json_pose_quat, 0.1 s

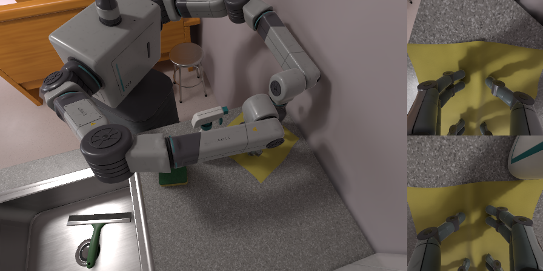R 649 -86 927, 1 0 -100, -96 27 -1, 35, tips 0 -26 146, 12 26 147, -12 26 147. L 683 37 927, 0 0 -100, 96 -27 0, 36, tips 0 27 145, 12 -26 146, -12 -26 146. Camera 663 -423 1602, -23 41 -88, 88 47 -1
{"right": {"position": [0.649, -0.086, 0.927], "rotation": [0.003, -0.604, 0.797, -0.001], "gripper": 0.035, "thumb": [0.000, -0.026, 0.146], "index": [0.012, 0.026, 0.147], "middle": [-0.012, 0.026, 0.147]}, "left": {"position": [0.683, 0.037, 0.927], "rotation": [0.002, 0.798, 0.603, 0.000], "gripper": 0.036, "thumb": [0.000, 0.027, 0.145], "index": [0.012, -0.026, 0.146], "middle": [-0.012, -0.026, 0.146]}}

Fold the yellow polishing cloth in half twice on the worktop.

{"right": {"position": [0.654, -0.087, 0.924], "rotation": [0.003, -0.603, 0.798, -0.005], "gripper": 0.027, "thumb": [0.000, -0.021, 0.146], "index": [0.012, 0.022, 0.147], "middle": [-0.012, 0.021, 0.147]}, "left": {"position": [0.687, 0.036, 0.924], "rotation": [0.005, 0.798, 0.603, 0.004], "gripper": 0.028, "thumb": [0.000, 0.023, 0.145], "index": [0.012, -0.021, 0.146], "middle": [-0.012, -0.021, 0.146]}}
